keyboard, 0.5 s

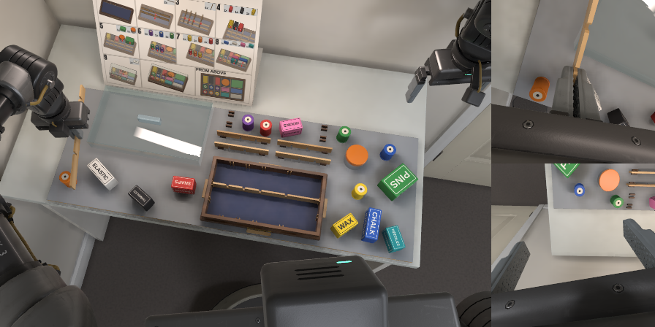R 371 781 441, 0 100 0, -100 0 -8, 110. L -419 994 456, 0 100 1, 100 0 3, 3. Base. Camera 1113, -1 93 36, 100 1 0

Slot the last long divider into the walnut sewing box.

L> d80 s29 q14 x3
